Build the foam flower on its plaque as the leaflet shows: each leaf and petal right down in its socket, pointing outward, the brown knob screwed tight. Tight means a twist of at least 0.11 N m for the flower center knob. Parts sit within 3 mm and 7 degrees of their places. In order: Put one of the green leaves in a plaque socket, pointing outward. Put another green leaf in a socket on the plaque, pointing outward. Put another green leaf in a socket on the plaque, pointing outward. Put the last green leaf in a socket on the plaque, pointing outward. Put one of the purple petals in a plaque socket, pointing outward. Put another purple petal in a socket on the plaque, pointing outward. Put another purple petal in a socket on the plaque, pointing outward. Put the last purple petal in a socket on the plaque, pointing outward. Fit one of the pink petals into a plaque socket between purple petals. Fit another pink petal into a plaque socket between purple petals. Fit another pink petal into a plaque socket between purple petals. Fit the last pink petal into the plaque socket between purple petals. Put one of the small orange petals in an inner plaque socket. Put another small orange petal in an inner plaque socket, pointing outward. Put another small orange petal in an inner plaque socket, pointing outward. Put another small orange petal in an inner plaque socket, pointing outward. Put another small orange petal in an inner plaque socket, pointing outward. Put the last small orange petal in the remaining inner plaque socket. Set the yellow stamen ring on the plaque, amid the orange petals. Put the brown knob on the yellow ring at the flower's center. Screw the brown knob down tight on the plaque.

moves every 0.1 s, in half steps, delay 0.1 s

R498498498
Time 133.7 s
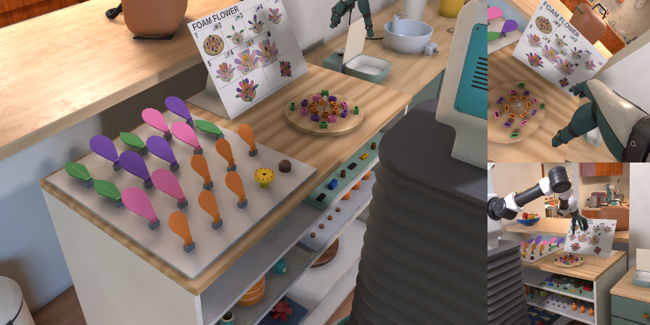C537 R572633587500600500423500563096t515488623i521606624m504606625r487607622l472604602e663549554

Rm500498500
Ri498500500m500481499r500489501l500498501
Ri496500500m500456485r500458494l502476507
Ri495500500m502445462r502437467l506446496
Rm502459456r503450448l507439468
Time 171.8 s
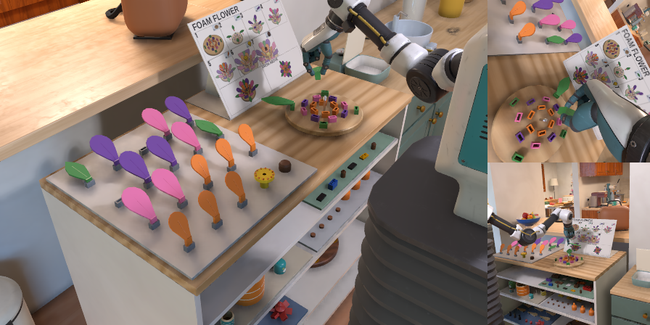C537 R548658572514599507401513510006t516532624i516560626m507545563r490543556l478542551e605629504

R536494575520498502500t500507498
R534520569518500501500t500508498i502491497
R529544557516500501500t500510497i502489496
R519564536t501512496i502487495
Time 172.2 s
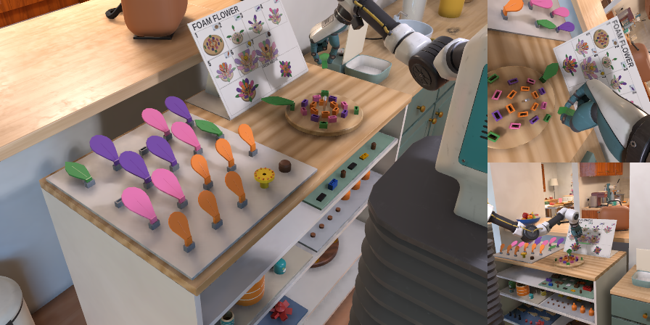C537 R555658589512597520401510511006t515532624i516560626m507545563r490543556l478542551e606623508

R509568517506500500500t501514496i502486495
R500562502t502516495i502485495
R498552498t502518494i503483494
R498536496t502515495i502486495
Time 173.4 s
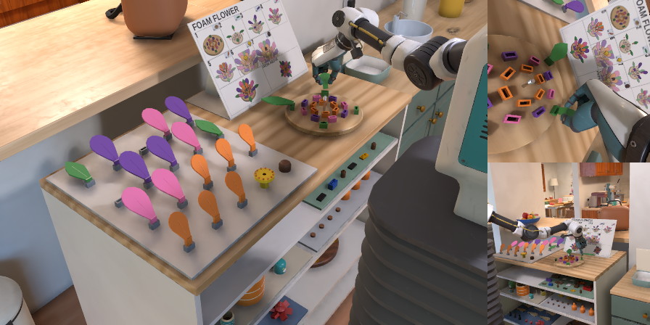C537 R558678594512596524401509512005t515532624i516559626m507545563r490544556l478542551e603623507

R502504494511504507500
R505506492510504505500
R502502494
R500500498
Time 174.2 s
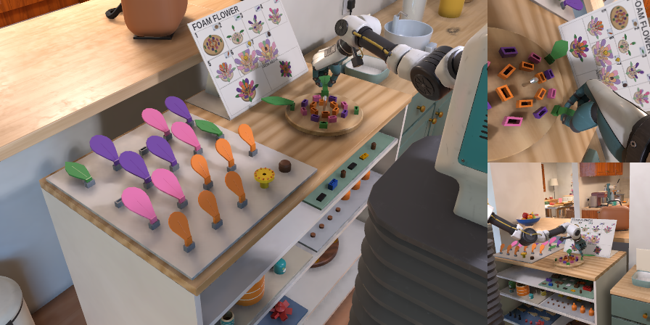C537 R558680594509595531401505514005t515532624i516559626m507545563r490544556l478542551e607628505

R503500488523502508500
R503500488525500508500
R503500488523500508500t502509498i501492497
R503500490516500505500t502508498
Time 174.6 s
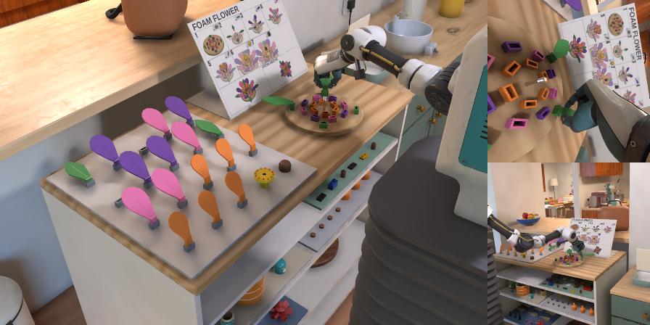C537 R558680593505589545401497515005t515532624i516559626m507545563r490544556l478542551e615636499

hold
hold
Ri501493498
hold
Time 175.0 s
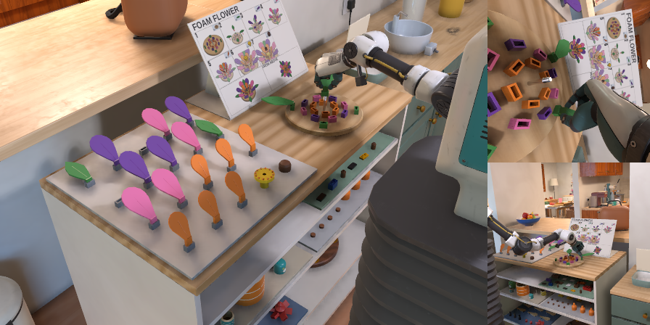C537 R558681593503587549401495515005t516532624i516559625m507545563r490544556l478542551e619638497

hold
R500502500494498496500
R498506502489496491500
R496506502
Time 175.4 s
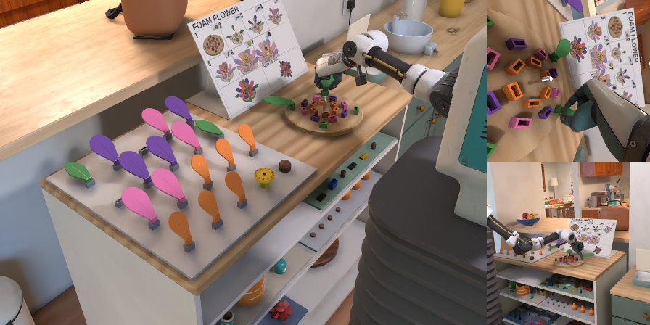C537 R559682593504588547401497515005t516532624i516560625m507545563r490544556l478542551e618638497

R498504498
R500504496
R500504498t501509497i502491497
Rt500507498i501492498
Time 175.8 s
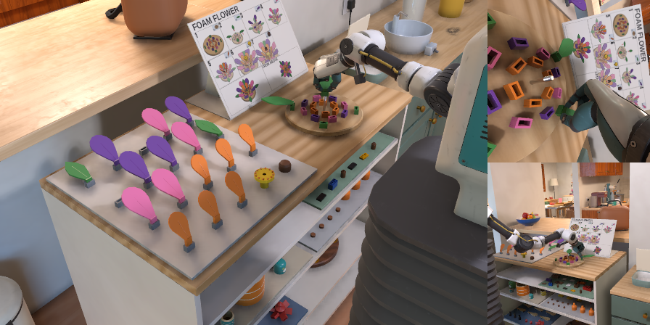C537 R558683593506589545401500514005t516532624i516559625m507545563r490544556l478542551e614636499

Rt501508498
Rt501510498i501490497
Rt501512497i502488496
Rt501515496i502487495
Rt502516494i503485494
Rt502518494i503484494
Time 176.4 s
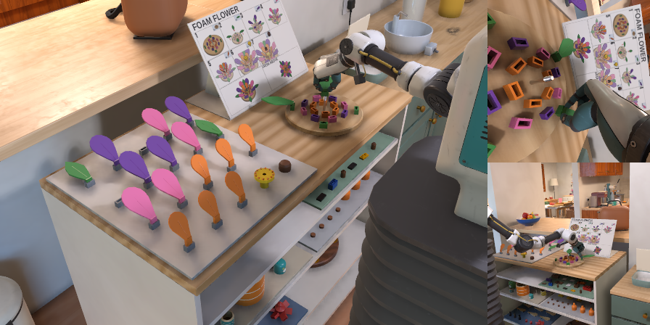C537 R558683593506589545401500514005t516532624i516559625m507545563r490544556l478542551e614636499

Rt501509497i501492497
Rt500499500i499500500
Rt499497500i499502500
Rt500496500i500504500
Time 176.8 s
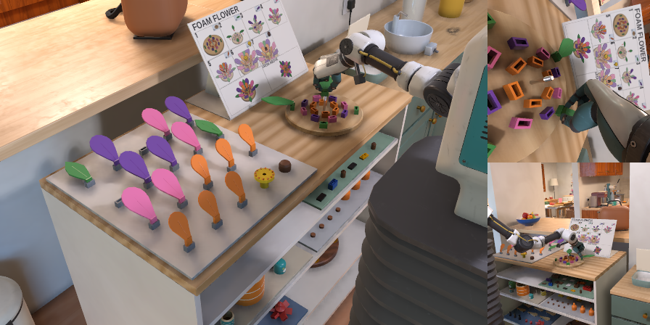C537 R558683593506589545401500514006t516532624i516559625m507545563r490544556l478542551e614636499

Rt500493500i500508500m500500502r500499502l500499501
Rt500493500i500509500m500497504r500497504l501497503
Rt500496500m499500505r500498507l500499504
Rt499500500i500502500m499500506r500500504l500499503
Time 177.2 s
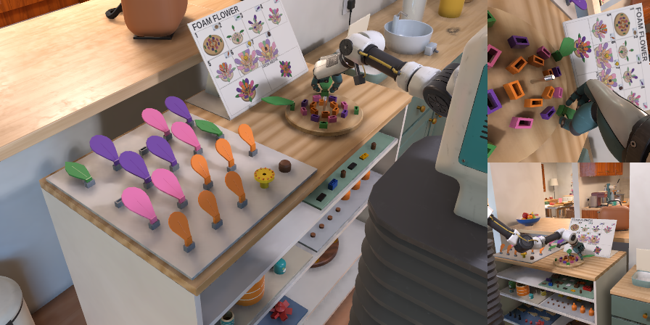C537 R558684593506589545401500514016t515525624i516567625m507544565r490542558l478540552e614636499

R499486492t500502500m500500506r500500503l500501504
R499472486m500500506r500500502l501499504
R498454480i499499500m500499503l501499504
R498442472m500500502r500500502
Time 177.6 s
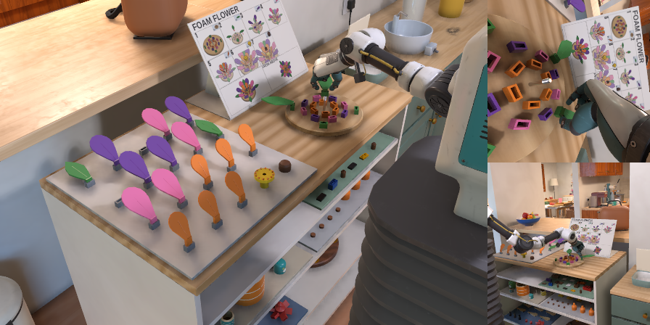C537 R558681592506589545401500514016t515525624i516569625m506543573r490541563l478539558e615637498

R497426466498498498500r500500502
R498416456497496494500i500499500
R498416446493490489500r500499501
R505432438485480483500
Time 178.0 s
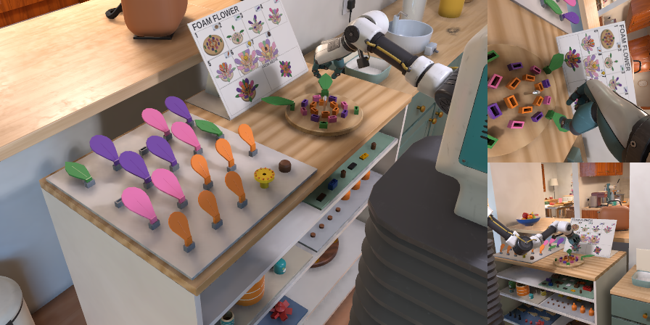C537 R557667585507590544401502512016t515525624i515569625m507543574r490541565l479539559e620637498

R509454441480474478500r500499501
R510474453478474478500
R507490464479476482500
R504496474483480489500
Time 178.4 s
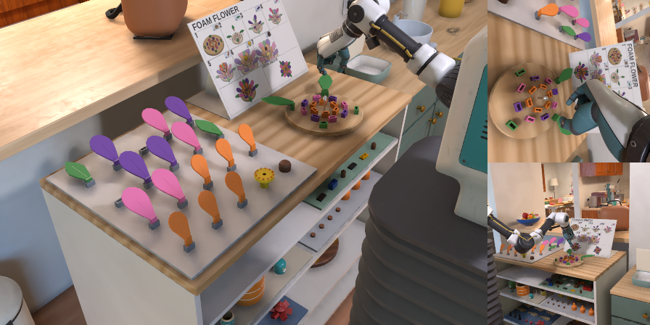C537 R559659574513593534401516495016t515525624i515568625m507543574r490540566l479539559e621635500

R501496482489486493500
R501496490494492496500
hold
hold
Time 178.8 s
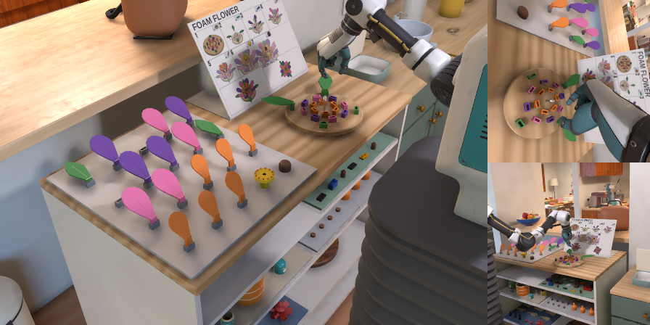C537 R560659571515594529403520485016t515525624i515568625m507543574r490540566l479539559e619633502

hold
B501500503
B502502511
B505504522
B507506533
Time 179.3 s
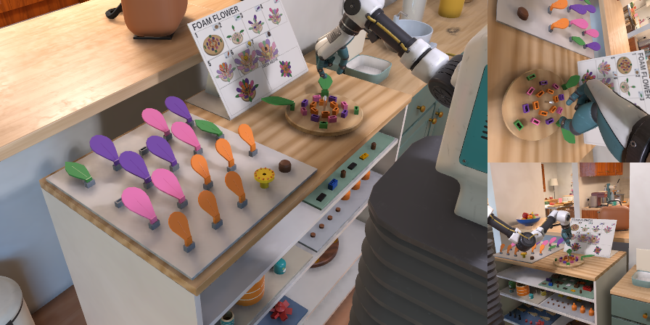C537 R557659571515594529403520484016t515525624i515568625m507543574r490540566l479539559e616633503

B510508545
B511510555
R498498498 B513511563
B514512570
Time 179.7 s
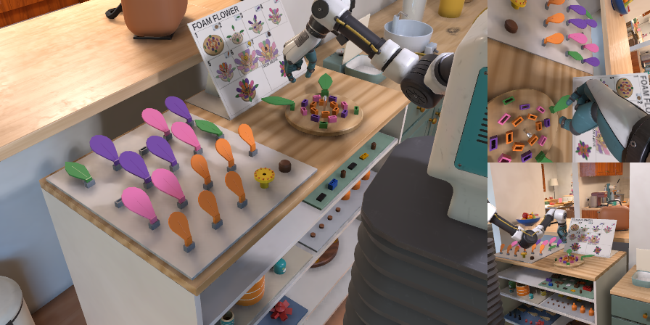C537 R531659564511594531406520471016t515525624i515568625m507543574r490540566l479539559e598633504

B516513575
B516514577
B516515578
B516515578
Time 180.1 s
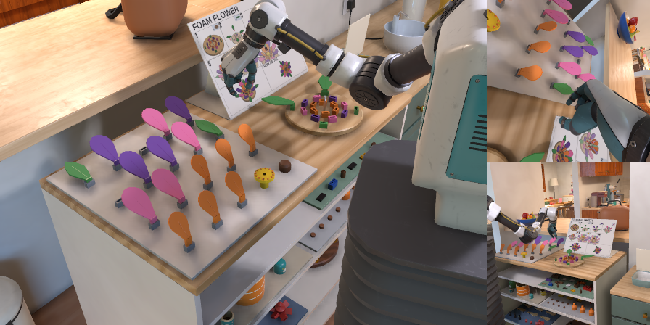C537 R489659546504594533415520452016t515525624i515568625m507543574r490540566l479539559e568633502

B516514575
B515513571
B513511565
B511510557
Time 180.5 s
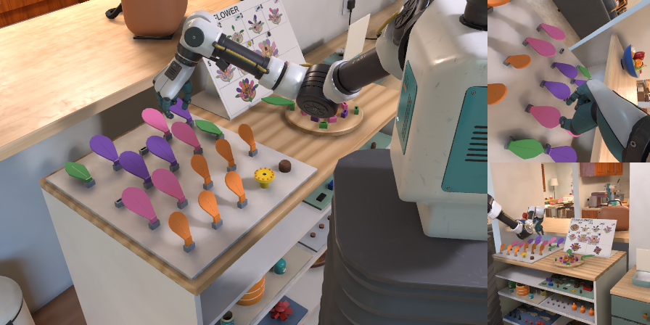C537 R450659518496594533428520434016t515525624i515568625m507543574r490540566l479539559e537633493

B510508548
B508506537
B505505526
B503503514
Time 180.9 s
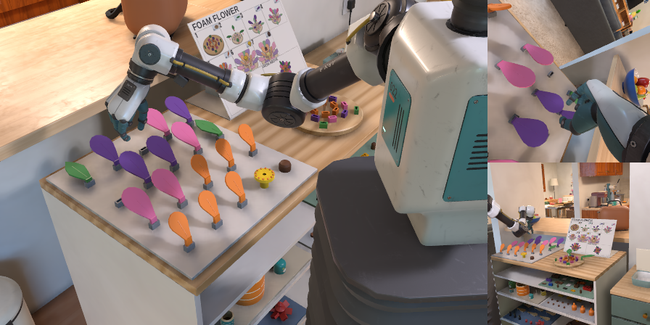C537 R429659495492594532438520424016t515525624i515568625m507543574r490540566l479539559e519633484

hold
hold
hold
hold
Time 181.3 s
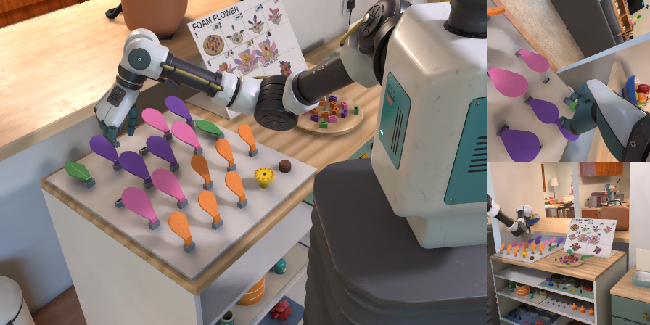C537 R426659491491594532440520422016t515525624i515568625m507543574r490540566l479539559e516633482

hold
R482494495498500504500
R462490493495502510500
R445488491493502515500
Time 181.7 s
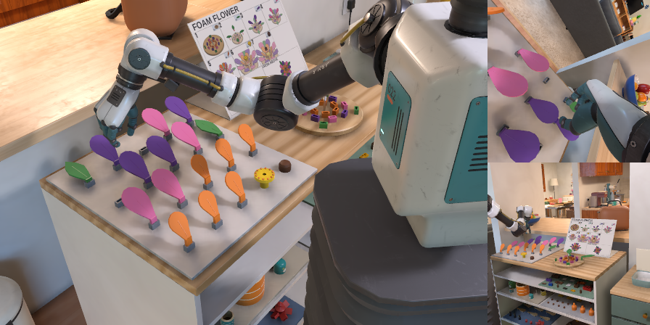C537 R425659491490595531440519422016t515525624i515568625m507543574r490540566l479539559e515633481

R433492490491502517500
R422506492490502519500
R421524489490502519500
R437546491493500515500
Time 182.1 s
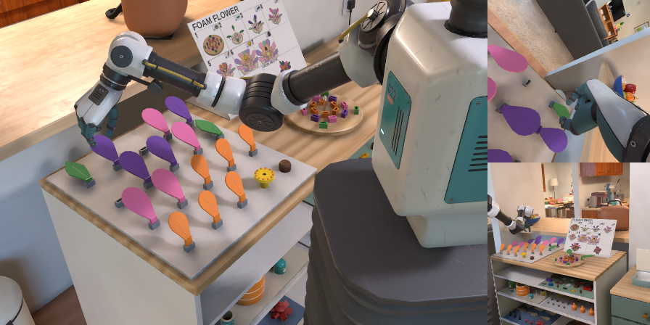C537 R411659489481595525437508422016t515525624i515568625m507543574r490540566l479539559e507629476

R458560493497500510500
R480564494
R494558496500500502500
R500544496500500502500
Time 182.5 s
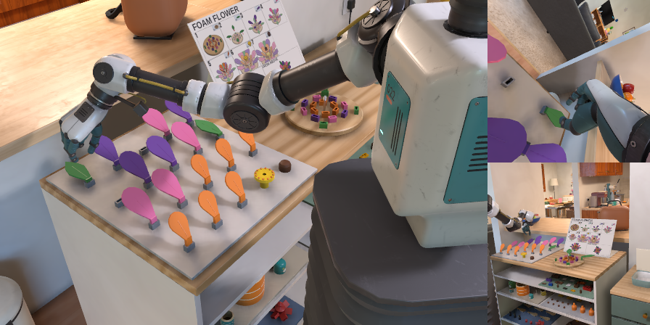C537 R401669488474594522437501422016t515525624i515568625m507543574r490540566l479539559e500626470

R502532498
R502516498
hold
hold
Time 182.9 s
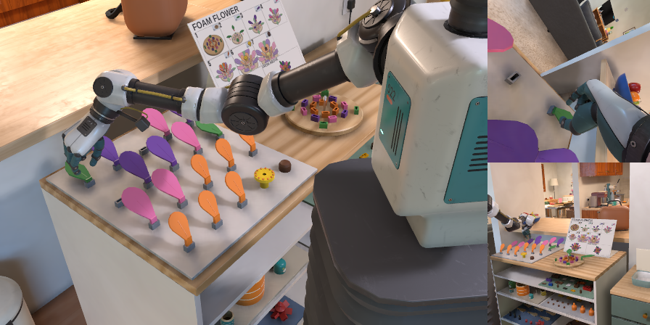C537 R400678488474594522437500422016t515525624i515568625m507543574r490540566l479539559e499626468

hold
R504496498
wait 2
R500504498
R498514498
R500522498
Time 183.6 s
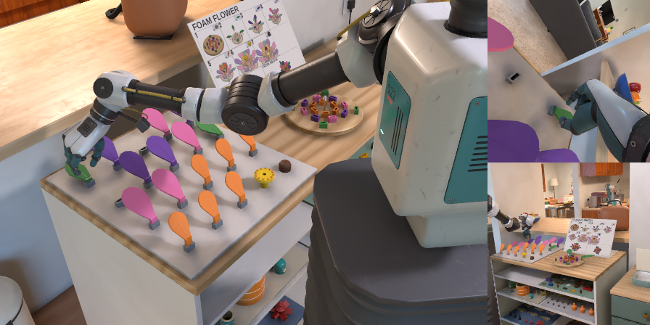C537 R400679488473594522437500422016t515525624i515568625m507543574r490540566l479539559e499626468

R502526498
R502522498
R502516496
R504508496
